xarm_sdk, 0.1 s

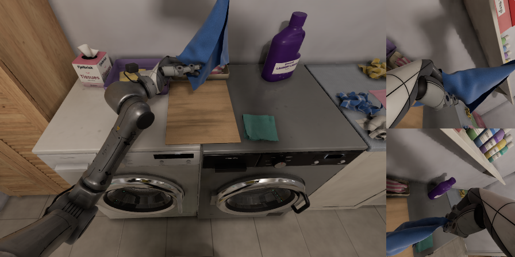R 658 -87 454, -15 -14 -98, 70 -71 -1, 0, tips 17 44 135, 26 55 136, 7 52 134, -11 51 131. L 643 -8 251, 10 -99 3, -99 -10 0, 0, tips 17 -43 135, 25 -55 136, 7 -51 136, -11 -52 131. Base. Head 0 49. Camera 134 1 549, 66 0 -75, 0 -100 0
right.set_servo_cartesian([657.7, -86.7, 453.8, -179.6, 12.0, 44.5])
right.set_gripper_position(0)
right.move_thumb(17.4, 44.5, 135.1)
right.move_index(26.1, 55.1, 136.0)
right.move_middle(6.6, 52.3, 134.4)
right.move_ring(-11.1, 50.9, 130.8)
left.set_servo_cartesian([642.5, -7.9, 250.5, -6.3, -88.5, 102.3])
left.set_gripper_position(0)
left.move_thumb(17.1, -42.6, 135.3)
left.move_index(25.3, -54.6, 135.9)
left.move_middle(6.6, -51.2, 135.7)
left.move_ring(-11.2, -51.6, 131.4)
base.move(0.0, 0.0, 0.0)
head.move(0.0, 48.8)

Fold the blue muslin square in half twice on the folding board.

right.set_servo_cartesian([655.1, -97.3, 446.7, -179.4, 8.9, 50.6])
right.move_thumb(20.3, 66.8, 126.2)
right.move_index(21.7, 39.9, 130.3)
right.move_middle(5.9, 47.6, 131.8)
left.set_servo_cartesian([642.4, 5.0, 256.2, -177.3, -84.0, -88.3])
left.move_thumb(19.8, -66.9, 125.5)
left.move_index(21.2, -40.3, 129.3)
left.move_middle(5.9, -45.0, 132.5)
left.move_ring(-11.2, -52.1, 131.4)
base.move(0.1, 0.0, 0.0)
